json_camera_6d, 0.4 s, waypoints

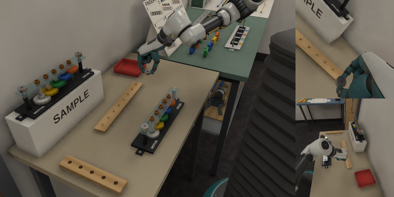R 0 -111 996, -1 80 59, -98 -14 17, 10, tips 15 29 124, 16 63 125, 7 45 62, -10 43 56, -22 42 51. Base. Camera 608, 0 -81 -59
{"arm": {"position": [0.000, -0.111, 0.996], "rotation": [-0.222, 0.578, -0.785, -0.975, -0.139, 0.173], "gripper": 0.010, "thumb": [0.015, 0.029, 0.124], "index": [0.016, 0.063, 0.125], "middle": [0.007, 0.045, 0.062], "ring": [-0.010, 0.043, 0.056], "little": [-0.022, 0.042, 0.051]}, "base": [0.000, 0.000, 0.000]}

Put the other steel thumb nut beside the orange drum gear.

{"arm": {"position": [0.063, -0.088, 0.955], "rotation": [-0.220, 0.578, -0.786, -0.975, -0.135, 0.175], "gripper": 0.000, "thumb": [0.017, 0.045, 0.119], "index": [0.018, 0.047, 0.120], "middle": [0.007, 0.045, 0.062], "ring": [-0.011, 0.042, 0.056], "little": [-0.021, 0.042, 0.051]}, "base": [0.000, 0.000, 0.000]}
